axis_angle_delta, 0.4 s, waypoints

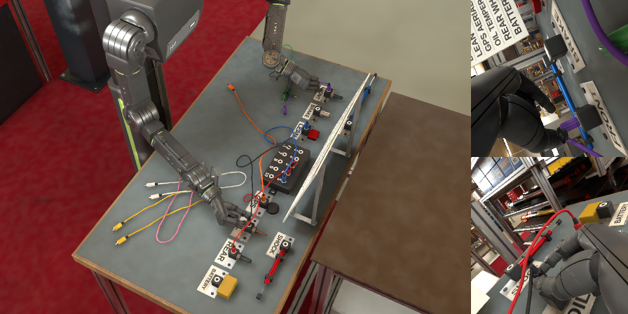R 517 -352 52, 91 27 -32, 29 -96 0, 0, tips 14 31 105, 16 50 106, 5 37 55, -9 36 49, -18 34 44. L 501 276 57, 69 60 -41, -66 75 -1, 13, tips 13 -22 105, 13 -57 105, 6 -37 62, -8 -34 55, -18 -33 50. Base. Camera 902 -1080 1381, -31 54 -78, 89 46 -3

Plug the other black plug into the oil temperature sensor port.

right position: -0.2 0.1 -1.0; rotation: -0.08 1.00 -0.02 0.2; thumb: 0.0 1.8 -0.7; index: 0.0 -1.8 -0.7; middle: 0.0 0.0 0.0; ring: 0.0 0.1 -0.1; little: 0.0 0.0 -0.1
left position: 0.0 0.0 0.0; gripper: 1.2; thumb: 0.0 0.0 0.0; index: 0.1 0.0 0.0; middle: 0.0 0.0 0.0; ring: 0.0 0.0 0.0; little: 0.0 0.0 -0.1
base: 0.0 0.0 0.0
